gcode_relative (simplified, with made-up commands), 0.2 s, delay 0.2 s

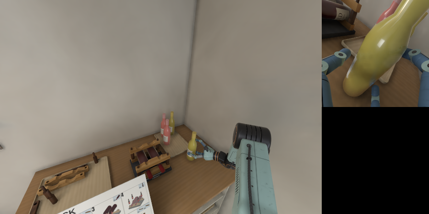R 508 -332 86, 89 40 -23, 41 -91 0, 104, tips 0 -60 147, 52 30 146, -52 30 147. Base. Camera 50 168 743, 80 -41 -44, -45 -89 0

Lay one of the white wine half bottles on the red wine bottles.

G91 G1 X0.0 Y0.0 Z0.0 A0.0 B0.0 C0.0 S71.6
M100 (thumb) 0.0 -3.5 4.6
M100 (index) 2.5 2.2 3.8
M100 (middle) -3.5 1.2 4.1
